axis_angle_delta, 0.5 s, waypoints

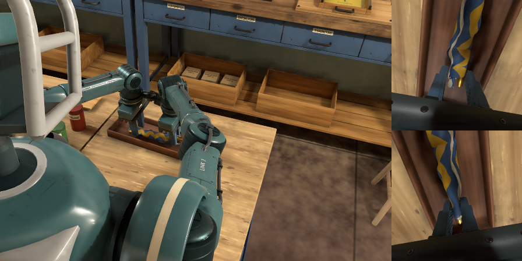R 629 -31 34, 14 -1 -99, 98 -12 14, 15. L 644 100 31, 14 -2 -99, -98 12 -14, 30. Base. Camera -241 -316 816, 75 19 -63, 27 -96 4

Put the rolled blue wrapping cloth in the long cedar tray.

right position: 0.5 -0.1 -0.1; rotation: -0.15 -0.96 -0.24 1.9; gripper: 3.0
left position: 0.3 0.0 0.1; rotation: 0.03 -1.00 0.00 1.4; gripper: 3.5
base: 0.0 0.0 0.0
